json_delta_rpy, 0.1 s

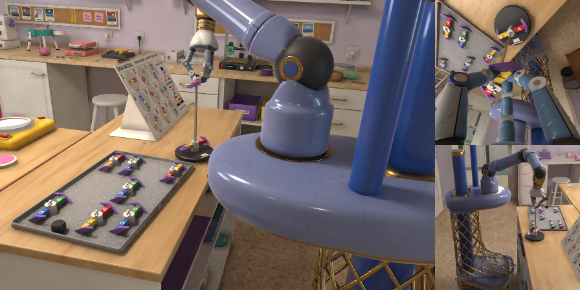R 360 -403 1020, -3 34 -94, -100 -6 1, 6, tips 0 -23 146, 5 2 146, -5 2 146. Base. Camera 84 736 1270, 17 -91 -38, -98 -20 4

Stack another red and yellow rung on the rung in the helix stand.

{"arm": {"position": {"x": -0.1, "y": 0.3, "z": -2.1}, "grip": 0.10}}
